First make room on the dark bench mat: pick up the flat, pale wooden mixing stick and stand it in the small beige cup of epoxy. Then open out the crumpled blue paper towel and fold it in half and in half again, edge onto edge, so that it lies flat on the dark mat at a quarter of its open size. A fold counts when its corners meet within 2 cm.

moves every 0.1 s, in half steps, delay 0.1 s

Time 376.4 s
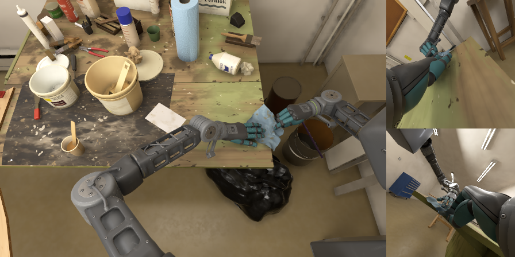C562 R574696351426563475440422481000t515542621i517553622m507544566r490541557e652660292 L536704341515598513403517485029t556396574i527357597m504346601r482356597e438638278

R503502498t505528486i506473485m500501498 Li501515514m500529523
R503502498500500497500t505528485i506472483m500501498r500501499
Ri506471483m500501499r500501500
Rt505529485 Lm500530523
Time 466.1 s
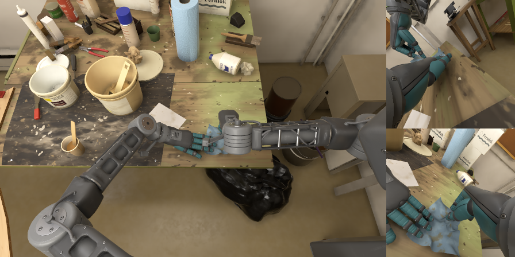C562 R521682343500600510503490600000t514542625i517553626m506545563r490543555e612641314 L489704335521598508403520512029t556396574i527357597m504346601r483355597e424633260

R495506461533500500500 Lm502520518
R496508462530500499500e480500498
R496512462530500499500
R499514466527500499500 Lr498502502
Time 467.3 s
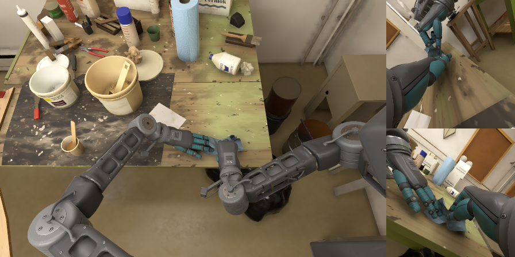C562 R519688329501584553502447584000t513543625i517553626m506545563r490543556e603646310 L489704335521598508403520512029t556396574i526357597m503347602r485355598e424633260

Lm503520516r492503501
Li502510510m504520516
Lr491503502
Lm504520517r491503503
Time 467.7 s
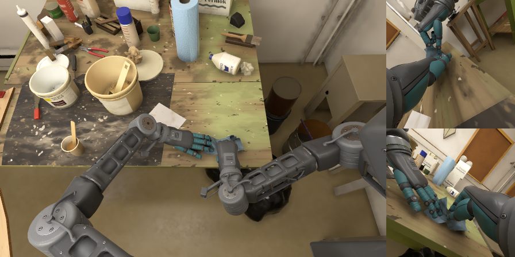C562 R519688329501585553502447585000t513543625i517553626m506545563r490543556e603646310 L489704335521597508403520512028t556396574i526357597m503347602r485355596e424633260

Lm504521517r490503503
R502502496497500500500 Li503510510m505521517r490503504
R502506496496500501500
R502512496494500499500 Lm505521518r489503503
R502516496493500501500
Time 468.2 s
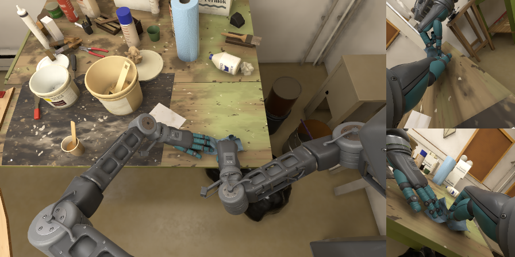C562 R519689329501585553503447585000t513543625i517553626m506545563r490543556e603646310 L489704335521598508403520513029t556396574i526357597m503347602r484355598e424633260

R502518496492500499500
R505516496 Li504510509m506520517r489502501
R504518495494500499500 Lr488502501
R504518495494500499500
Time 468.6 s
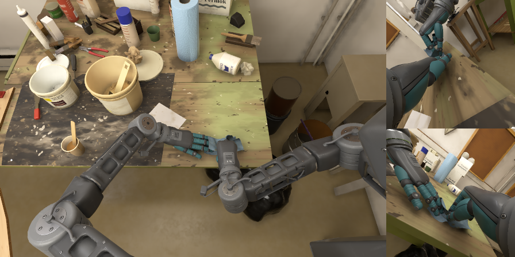C562 R519691330501587550503450587000t513543625i517553626m506545563r490543556e604647310 L489704335521598508403520513029t556396574i526357597m503347602r484356599e424633260

R502518493e500500500 Lm506520518r488502500
R502516493494500499500 Li504510510r487502500
R502516493494498499500 Lm507520518
Li504510510r487501500
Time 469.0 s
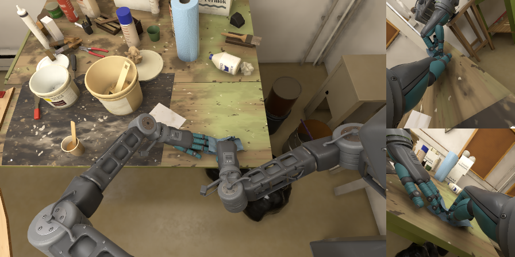C562 R519692330501587548503452587000t513544625i517554626m506545563r490543556e604647310 L489704335521598508403519513029t556396574i526357597m503346602r484356598e424633260

R504516495 Li505510510
R504516495496500498500 Lr486501500
hold
Lm508520517
